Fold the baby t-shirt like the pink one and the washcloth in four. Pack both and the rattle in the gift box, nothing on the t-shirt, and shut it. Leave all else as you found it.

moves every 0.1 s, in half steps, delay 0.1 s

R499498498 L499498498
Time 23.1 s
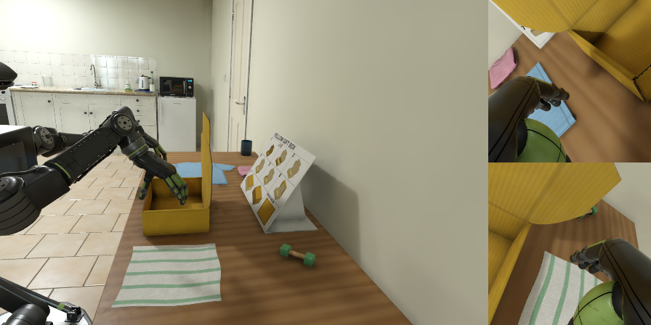C518 R445592441500600500600500501096t515488623i521606624m504606625r487607622l472604602e388571376 L402603549500600500400500499096t515512623i521394624m504394625r487393622l472396602e324594586

R499494498 L499494498
R498484499e500486500 L498484499e500486500
R498472499e500472500 L498470499e498472499
R499458498e500460500 L499458498e498460499
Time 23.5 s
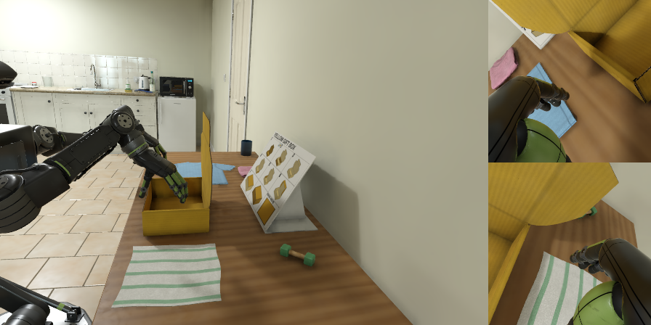C518 R445590441499600500600501501096t515488623i521606624m504606625r487607622l472604602e388570376 L402601549500600500400500499096t515512623i521394624m504394625r487393622l472396602e324593586

R497450497e500454500 L499450498e502454501
R497444497e501452502 L499444498e506452502
R499452498e501458502 L499450498e504458501
R498458499e501460502 L499456498e500462500
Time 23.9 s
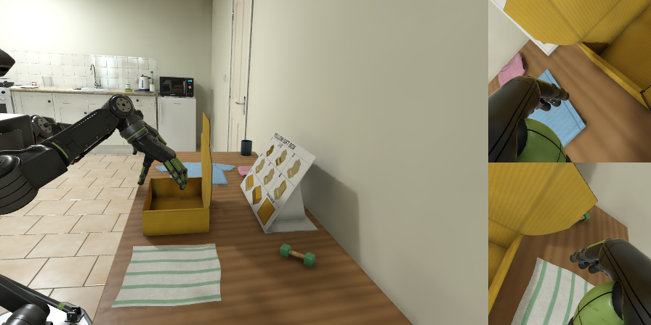C518 R445580441500600500600500501096t515488623i521606624m504606625r487607622l472604602e388561376 L402591549500600500400500499096t515512623i521394624m504394625r487393622l472396602e325583586

R498456499e500458500 L499456498e498460499
R498454499e500456500 L498454499e498456499
R499452498e500454500 L496452499e498454499
R497452497e500454500 L497450497e500454500
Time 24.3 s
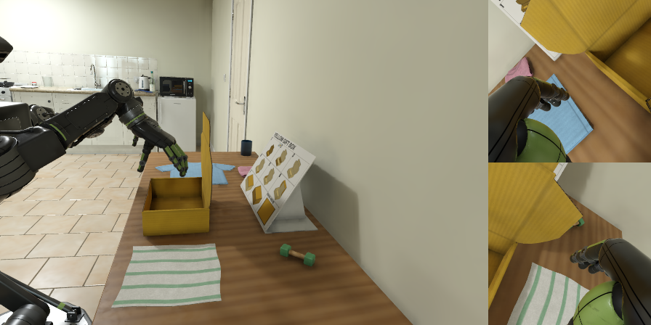C518 R445571441499600500600501501096t515488623i521606624m504606625r487607622l472604602e388552376 L402582549500600500400500499096t515512623i521394624m504394625r487393622l472396602e325574586

R497452497e500456500 L499452498e500454500
R499454498e500456500 L499454498e500456500
R499456498e500456500 L499456498e500458500
R498458499e500458500 L499456498e500458500
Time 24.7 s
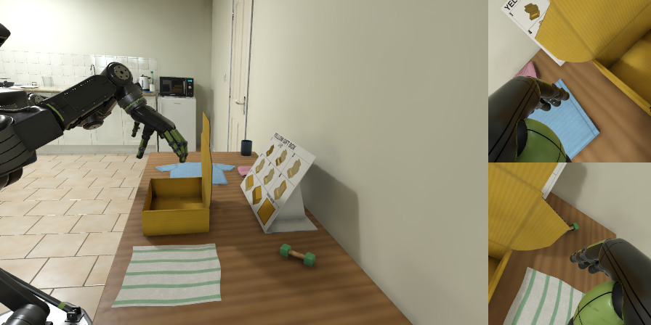C518 R445561441499600500600501501096t515488623i521606624m504606625r487607622l472604602e388542376 L402572549500600500400500499096t515512623i521394624m504394625r487393622l472396602e325564586

R496464499e500462500 L499462498e496462499
R497474497e500472500 L496474499e494472500
hold
hold
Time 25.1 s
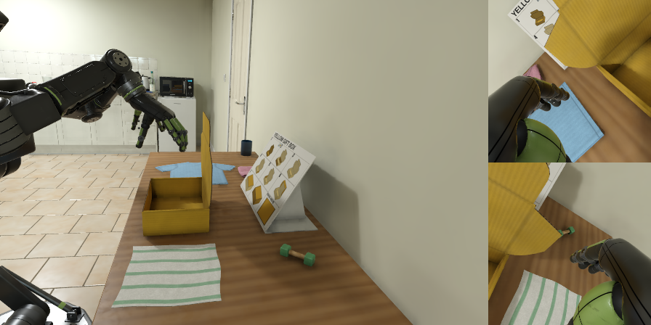C518 R445554441500600500600500501096t515488623i521606624m504606625r487607622l472604602e388534376 L402565549500600500400500498096t515512623i521394624m504394625r487393622l472396602e324556586

hold
L499494498
hold
hold
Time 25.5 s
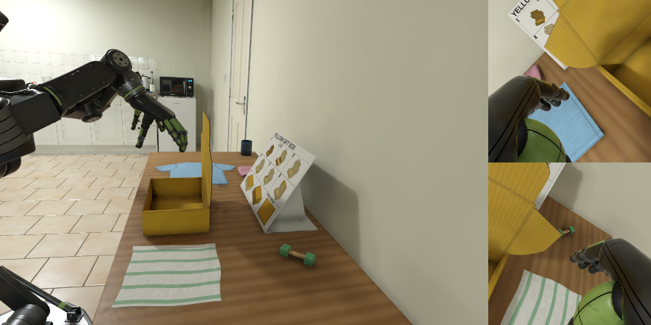C518 R445555441499600500600501501096t515488623i521606624m504606625r487607622l472604602e387534376 L402565549500600500400500499096t515512623i521394624m504394625r487393622l472396602e324556586

R498498499
R498498501504502501500
R494500505506504500500
R494500507510504501500e499498496
R493502510514506502500e499498496
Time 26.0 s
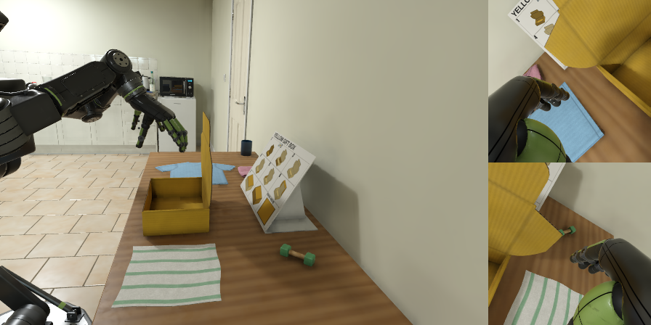C518 R445555442499600502600501500096t515488623i521606624m504606625r487607622l472604602e388534376 L402565549500600500400500499096t515512623i521394624m504394625r487393622l472396602e324556586

R492502512517510505500e499498498
R489506516519512506500e499502498
R486504519521512506500e497498495
R486502521525514507500e498498493
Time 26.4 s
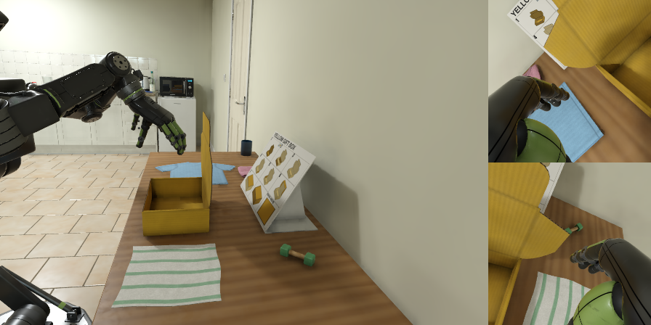C518 R443556445497599514600504493096t515488623i521606624m504606625r487607622l472604602e387534375 L402566549500600500400500499096t515512623i521394624m504394625r487393622l472396602e324556586

R483506522528516510500e498502493
R482504526532520513500e498500493
R480508527533522516500e498502493
R477504529537524517500e496500491
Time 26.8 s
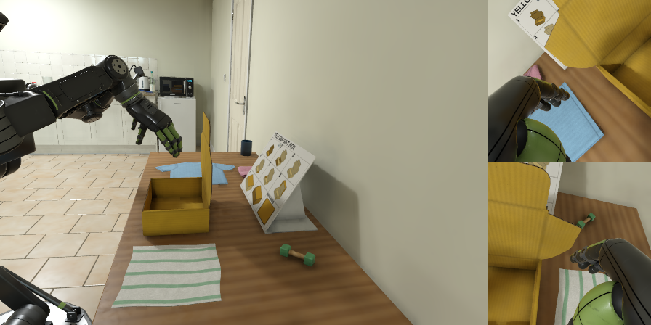C518 R440557452492594534598514483096t515488623i521606624m504606625r487607622l472604602e387534373 L402565549500600500400500499096t515512623i521394624m504394625r487393622l472396602e324556586

R475506528538526521500e495500488
R473504528538528526500e496502491
R473502530540532528500e495502488
R471506527541534533500e495506488
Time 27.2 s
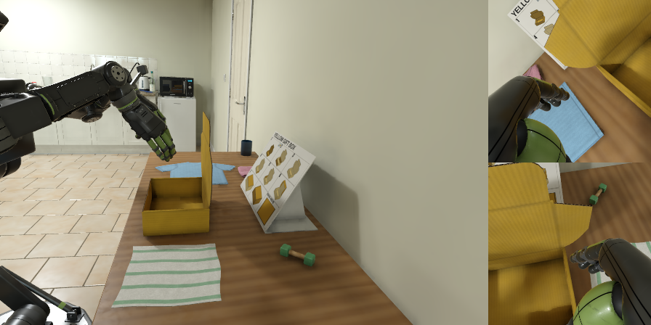C518 R435558459488579560589535471096t515488623i521606624m504606625r487607622l472604602e386534371 L402565549500600500400500498096t515512623i521394624m504394625r487393622l472396602e324556586

R470502525541536537500e494502486
R468500524542538541500e494500486
R467500522541540545500e494500486
R467502520540542549500e494502486
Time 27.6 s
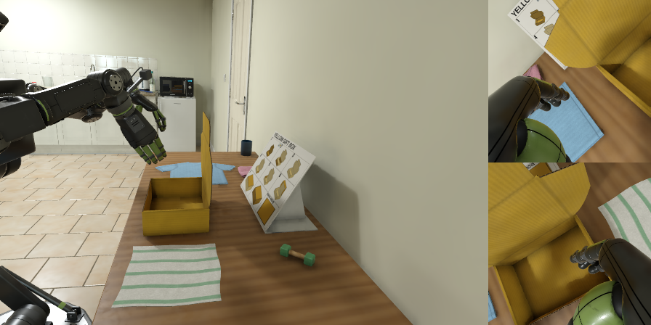C518 R429559466490554584567566465096t515488623i521606624m504606625r487607622l472604602e384534368 L402565549500600500400500499096t515512623i521394624m504394625r487393622l472396602e324556586

R468502518538544555500e494504486
R466504515537546561500e492502485
R465502513535548564500e492500485
R466504509532548568500e492504485
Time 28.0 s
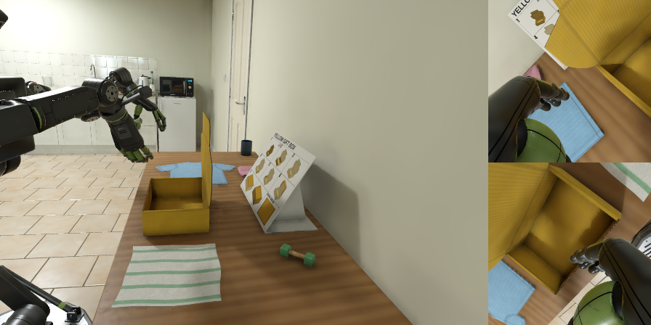C518 R423558471504526596523594474096t515488623i521606624m504606625r487607622l472604602e383535364 L402565549500600500400500499096t515512623i521394624m504394625r487393622l472396602e324556586

R467502505531550572500e492502485
R465504505531550580500e492504485
R462498510535550587500e490504483
R463484520546548593500e490504485
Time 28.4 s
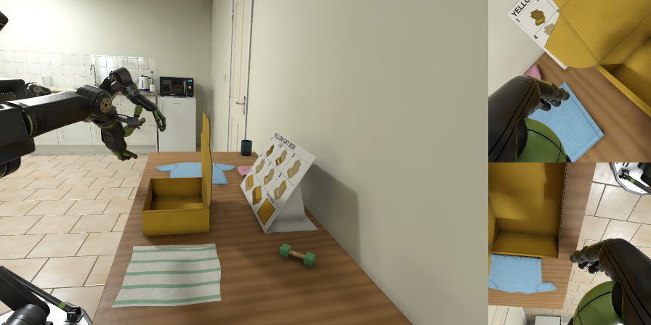C518 R416559473531512594465594499096t515488623i521606624m504606625r487607622l472604602e381535361 L402565549500600500400500498096t515512623i521394624m504394625r487393622l472396602e324556586

R475460528556544587500e491504487 Le498500501
R499434527560540572500e493502490
R520416518563540562500e494502492
R537410502562544560500e494502492 Le502506499
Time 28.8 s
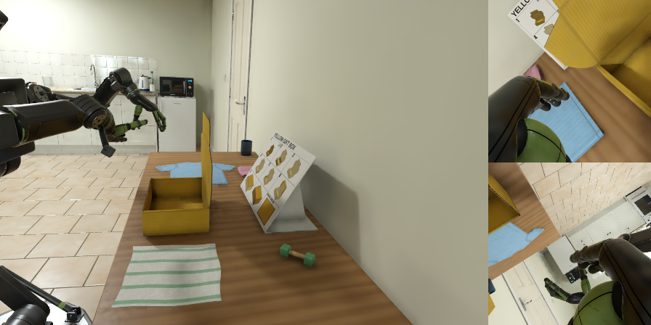C518 R413551479555505583425548547096t515488623i521606624m504606625r487607622l472604602e379535358 L402565549500600500400500499096t515512623i521394624m504394625r487393622l472396602e324556586

R548414485559546563500e493504490
R553426469558548567500e493502490
R555440460557548571500
R556462450550548571500
